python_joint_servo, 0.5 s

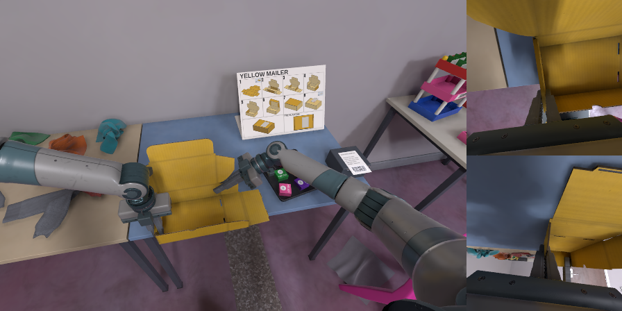R joints 39 30 -52 74 106 -61 105, 616 -61 823, -3 86 -52, -100 1 7, 2. L joints 89 29 -125 113 74 -59 -91, 492 150 828, -1 1 -100, 0 -100 -1, 9. Torso joints 788. Base. Camera 132 -17 1514, 67 -15 -73, -21 -98 0
right.servo_j([0.672, 0.530, -0.902, 1.299, 1.842, -1.073, 1.830])
right.gripper.move(0.002)
left.servo_j([1.547, 0.511, -2.186, 1.972, 1.285, -1.025, -1.590])
left.gripper.move(0.009)
torso.move(0.788)
base.move(0.000, 0.000, 0.000)

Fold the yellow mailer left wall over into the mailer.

right.servo_j([0.670, 0.525, -0.912, 1.294, 1.827, -1.067, 1.837])
right.gripper.move(0.000)
left.servo_j([1.519, 0.520, -2.187, 1.952, 1.251, -0.996, -1.588])
left.gripper.move(0.007)
